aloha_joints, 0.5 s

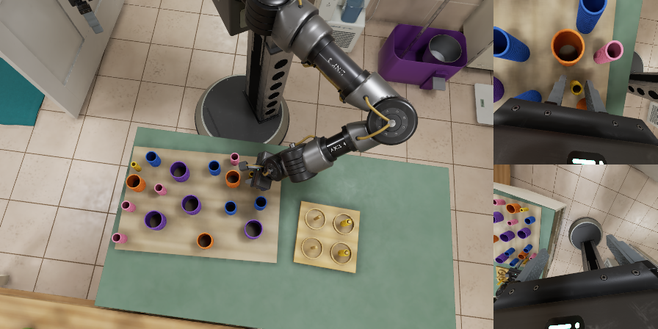R joints 134 -9 -108 86 -67 45 -172, 453 60 427, 0 0 -100, 0 -100 0, 110. L joints 95 115 -134 121 -37 -6 -132, 212 518 51, 31 -24 -92, -61 -79 0, 35. Torso joints 875. Camera 363 748 1101, -14 -25 -96, -91 41 3
[1.653, 2.003, -2.346, 2.106, -0.645, -0.106, -2.306, 0.32, 2.347, -0.159, -1.884, 1.501, -1.165, 0.793, -3.009, 1.00, 0.875]

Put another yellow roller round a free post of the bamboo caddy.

[1.667, 1.999, -2.373, 2.096, -0.631, -0.107, -2.315, 0.08, 2.347, -0.161, -1.885, 1.498, -1.166, 0.795, -3.011, 1.00, 0.875]
